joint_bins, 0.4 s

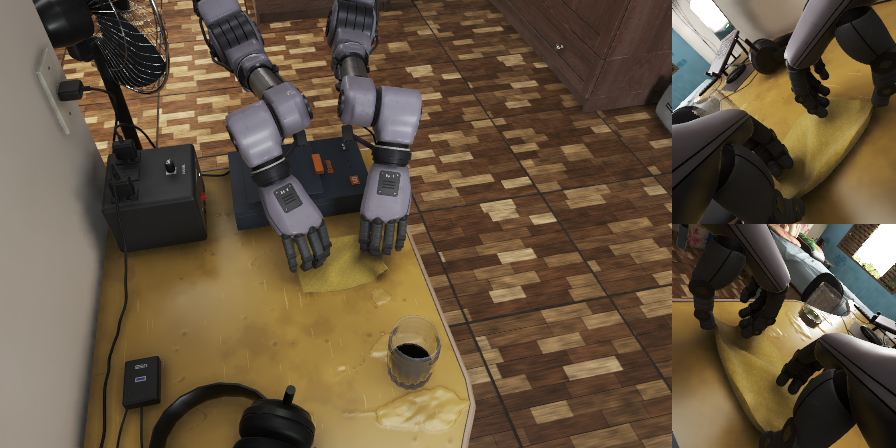R joints 42 -18 59 -3 -64 -17, 690 -60 31, 3 2 -100, 91 42 3, 50, tips 15 14 125, 23 79 126, 5 79 125, -14 80 121, -35 79 110. L joints 43 -18 57 -4 -63 -16, 696 56 31, 3 -1 -100, -91 41 -4, 32, tips 15 -23 125, 23 -70 125, 5 -70 125, -13 -70 121, -33 -70 110. Torso joints 360. Base. Camera 1267 -136 733, -65 14 -74, 22 98 0

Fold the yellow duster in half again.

147 128 123 142 108 111 133 128 128 128 128 128 128 128 128 128 128 128 128 128 128 128 138 142 153 145 88 119 83 128 128 128 128 128 128 128 128 128 128 128 128 128 128 128 128 128 128 128
